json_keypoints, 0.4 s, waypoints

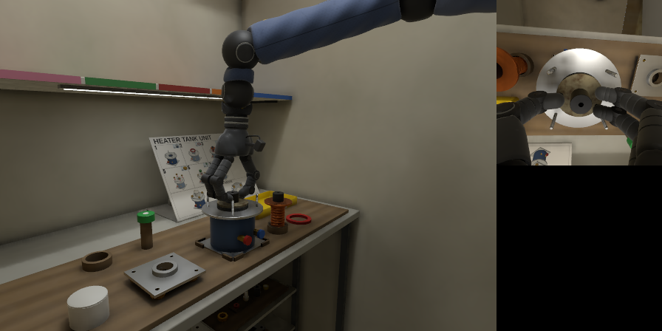R 876 -200 133, 0 6 -100, 0 100 6, 44, tips 0 -34 159, 15 32 160, -15 32 160. Base. Camera 369 310 344, 66 -73 -17, -74 -67 1
{"arm": {"points": [876.3, -206.9, 253.0, 876.5, -232.0, 131.4, 876.4, -168.5, 135.0], "thumb": [0.0, -33.7, 158.6], "index": [15.2, 32.2, 159.7], "middle": [-15.2, 32.4, 159.7]}, "base": [0.0, 0.0, 0.000]}

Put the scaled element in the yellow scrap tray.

{"arm": {"points": [876.4, -206.7, 253.4, 876.6, -225.9, 132.1, 876.5, -174.0, 135.0], "thumb": [0.0, -27.7, 158.6], "index": [15.2, 25.7, 159.7], "middle": [-15.2, 25.9, 159.7]}, "base": [0.0, 0.1, 0.000]}
